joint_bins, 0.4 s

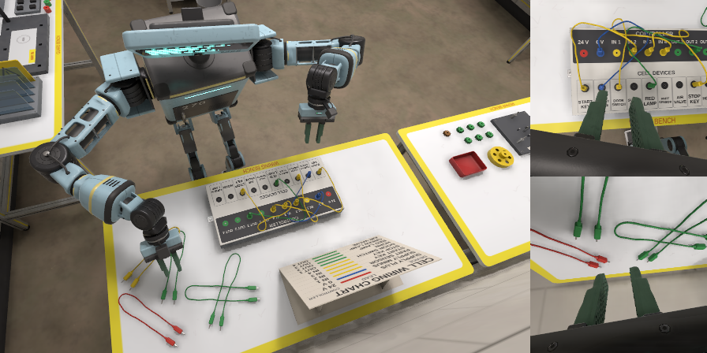R joints 122 52 -98 97 -122 59 54, 667 -304 132, 64 -2 -76, -3 100 -5, 28. L joints 139 65 -83 123 -85 86 -141, 474 266 282, 40 -15 -90, -35 -94 0, 28. Torso joints 383. Base. Camera 894 -157 1056, -40 24 -88, 41 91 7

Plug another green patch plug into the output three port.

117 119 122 124 81 138 195 64 128 128 128 128 128 128 128 64 128 128 128 128
